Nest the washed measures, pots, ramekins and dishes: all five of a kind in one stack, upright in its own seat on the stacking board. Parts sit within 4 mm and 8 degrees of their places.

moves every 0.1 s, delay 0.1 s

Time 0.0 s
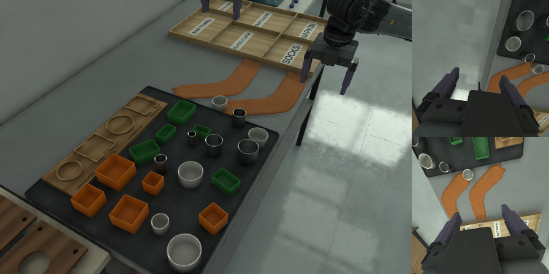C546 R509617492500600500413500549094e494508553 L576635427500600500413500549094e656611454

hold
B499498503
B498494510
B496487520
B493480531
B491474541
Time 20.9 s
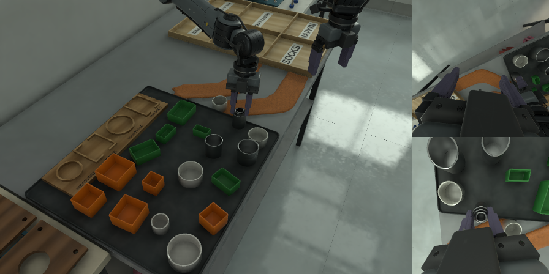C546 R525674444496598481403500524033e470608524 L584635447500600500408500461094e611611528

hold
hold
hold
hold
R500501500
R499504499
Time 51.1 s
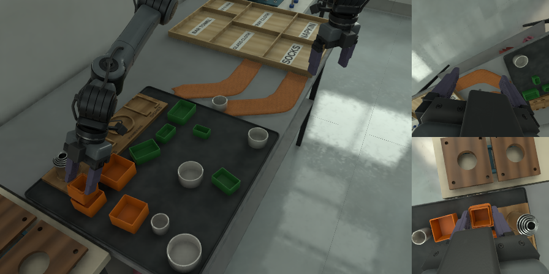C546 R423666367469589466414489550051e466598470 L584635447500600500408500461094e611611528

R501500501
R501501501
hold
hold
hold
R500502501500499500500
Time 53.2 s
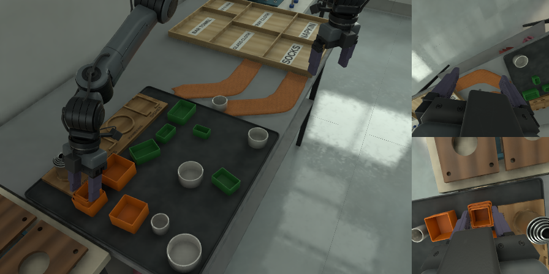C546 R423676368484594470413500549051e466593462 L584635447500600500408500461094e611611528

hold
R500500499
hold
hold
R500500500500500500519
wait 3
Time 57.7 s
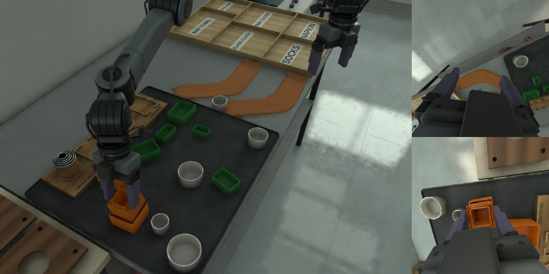C546 R450668357499596474410510542060e476592454 L584635447500600500408500461094e611611528

R496502499
R497501499499500502500
R500502500498500504500
R503503501498500506500
R503504501498500507500
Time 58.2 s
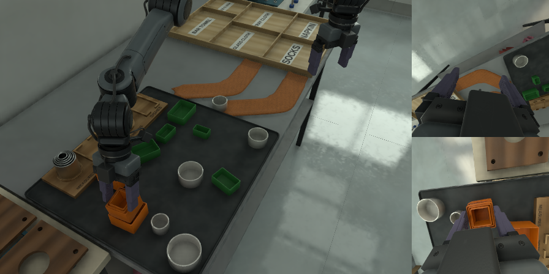C546 R449669357494596472409507542060e476593455 L584635447500600500408500461094e611611528

R502504500497500506500
R502505500497500505500
R502511501499500503500
R502517501
R501514500
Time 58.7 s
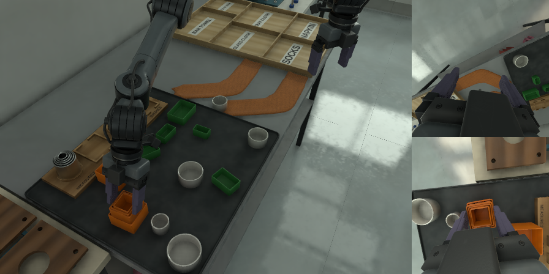C546 R451674358486594469409500542060e477596459 L584635447500600500408500461094e611611528

R501507500
hold
hold
R500500500
hold
hold
R500500500500500500519
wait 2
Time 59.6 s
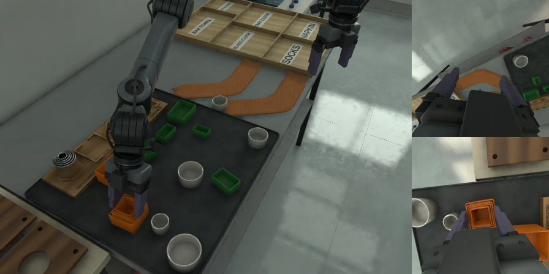C546 R451677358486594469409500542060e477595458 L584635447500600500408500461094e611611528

hold
R500500500
hold
R499501499
R499504499
R499505499500499500500
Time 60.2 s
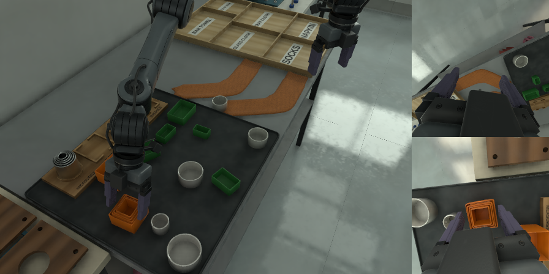C546 R451677357486594469409500542079e477595457 L584635447500600500408500461094e611611528

R499503500
hold
hold
hold
R500500500500500500483
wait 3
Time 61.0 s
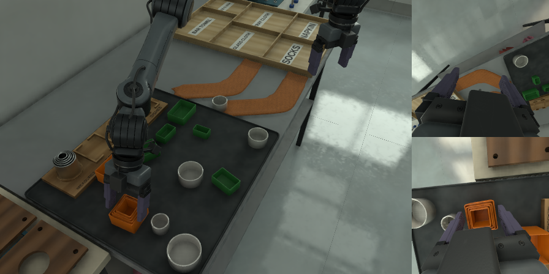C546 R450678357486594469409500541079e477594456 L584635447500600500408500461094e611611528

hold
hold
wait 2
R500496500500500500492
R500487500
R499476504500501500500
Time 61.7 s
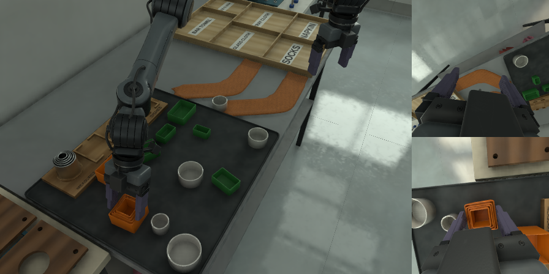C546 R451678357486594469409500541069e477594457 L584635447500600500408500461094e611611528

R496468513501501501500
R491469524503502501500
R485478533504502501500
R482487538504503501500
R481495541505503501500
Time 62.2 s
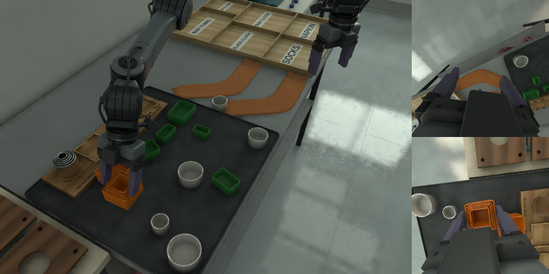C546 R447663367484595472410498543069e475602469 L584635447500600500408500461094e611611528

R482499539505503501500
R483501535504503502500
R487504529503502501500
R491506520503502500500
R496505511
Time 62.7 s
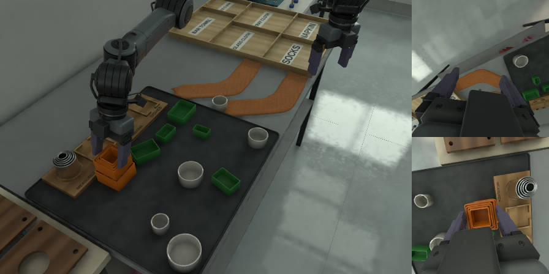C546 R437663387481596480412492547069e475608483 L584635447500600500408500461094e611611528

hold
R500500501
R500500500500500501500
hold
hold
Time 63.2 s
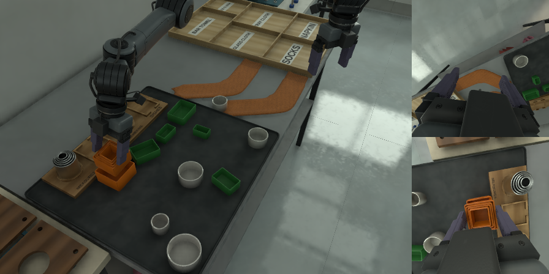C546 R436664390480596482413491548069e475608484 L584635447500600500408500461094e611611528

R499503500
R499507500
R499507500
R500506499
R501504496
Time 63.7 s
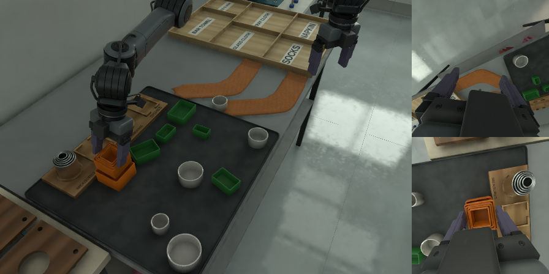C546 R436667390480596482413491548069e474608485 L584635447500600500408500461094e611611528

R501502495
R500501497498500499500
R499501500496500499500
R500503502494499498500
R500504502494499498500
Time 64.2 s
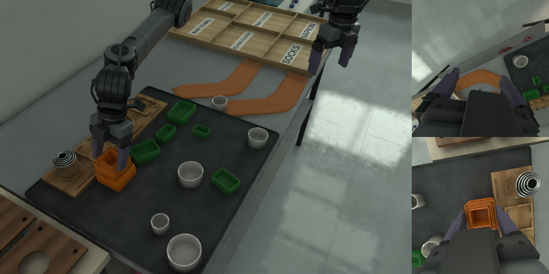C546 R436668388481596479413493549069e474608485 L584635447500600500408500461094e611611528

R500504502495500499500
R499504502495501499500e499502509
R499511503
R499518503
R500515501
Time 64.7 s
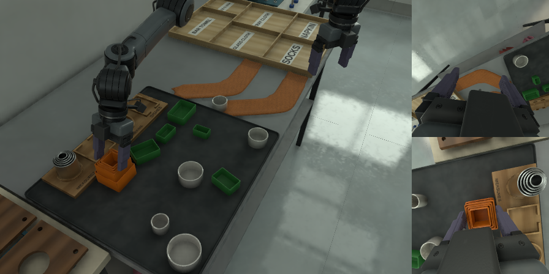C546 R436672390483594470413500549069e475609489 L584635447500600500408500461094e611611528

R499508500
hold
hold
R500499500
hold
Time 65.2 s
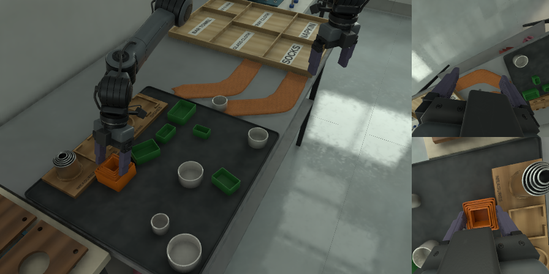C546 R436676390483594470413500549069e474609489 L584635447500600500408500461094e611611528

R500500500500500500519
R500500500
hold
hold
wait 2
R500501500
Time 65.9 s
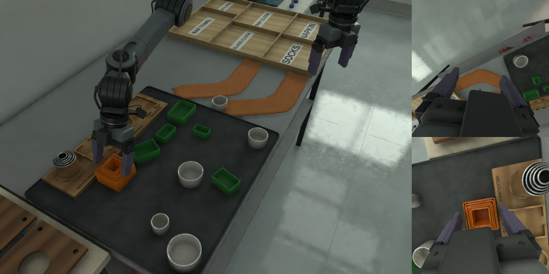C546 R436676390483594470413500549088e474609489 L584635447500600500408500461094e611611528

R500507499
R500512498
R500509499
R500503500
hold
